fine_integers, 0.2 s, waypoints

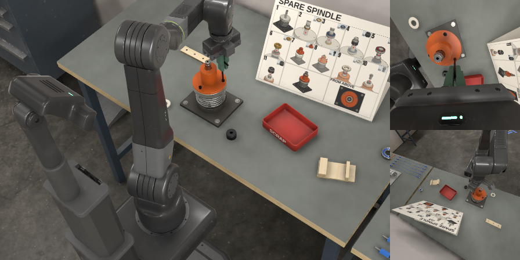R 485 83 193, 1 1 -100, 97 -25 1, 4. Base. Camera -405 -671 1349, 43 45 -78, 64 -77 -9
48515,8302,19311,24862,19193,152,437,0,0,0

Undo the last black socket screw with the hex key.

48815,8292,19261,19250,24918,18,19,-1,1,2
